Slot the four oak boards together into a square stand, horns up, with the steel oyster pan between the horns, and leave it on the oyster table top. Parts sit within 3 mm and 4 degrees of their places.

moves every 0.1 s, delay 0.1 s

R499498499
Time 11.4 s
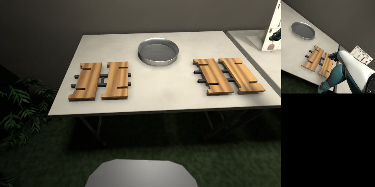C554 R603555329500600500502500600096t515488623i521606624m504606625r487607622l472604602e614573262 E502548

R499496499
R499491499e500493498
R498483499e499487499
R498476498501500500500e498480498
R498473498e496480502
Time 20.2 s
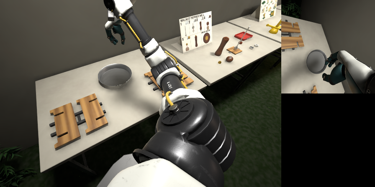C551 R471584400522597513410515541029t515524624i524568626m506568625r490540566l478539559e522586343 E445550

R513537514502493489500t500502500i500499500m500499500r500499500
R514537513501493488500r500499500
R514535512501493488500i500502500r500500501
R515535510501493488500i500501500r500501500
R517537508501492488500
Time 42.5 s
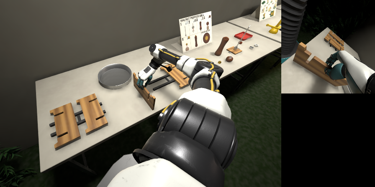C551 R503651387492600495415491449010t515543623i523568625m506568624r490543556l478542551e557582335 E445550

Rt500473501i500515500m500516501r501497503l501498505
R499497498t500479501i501509500m500509501r500498506l500499503
Ri501500500m500500501r500499504l501498504
Ri501495500m500495500l501498503
Rr500500502
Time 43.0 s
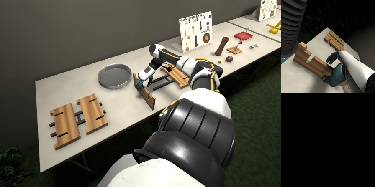C551 R503651386492600495415491449046t515518624i524579626m506579626r490540561l478539556e557582335 E445550

Rr500500502l500500502
Rt500499500r500500502
Rr500500502l500500501
Rr500500502l500500502
Rr500500502
hold
R499495498
R499492498
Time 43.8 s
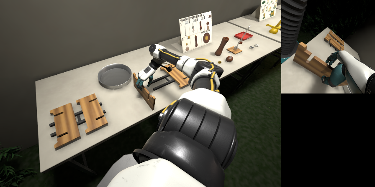C551 R503651386492600495415491449045t515517624i524576625m506577625r490540566l478539560e557582335 E445550

R498488497
R497486496
R495483495
R494482494501500499500
R493482494502500497500
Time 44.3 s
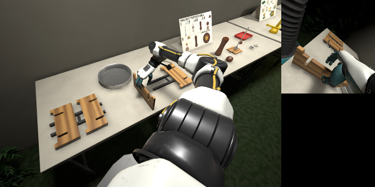C551 R501645385493600495414491449045t515517624i524576625m506577625r490540566l478539560e559574336 E445550

R492482494503500495500
R490484494503500494500
R490486493504500493500
R491489493503500494500
R494491494503500496500
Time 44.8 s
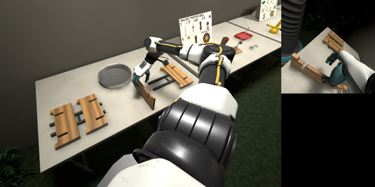C551 R498638383503600501414503449045t515517624i524576625m506577625r490540566l478539560e561564338 E445550

R496495496502500498500
hold
hold
hold
hold
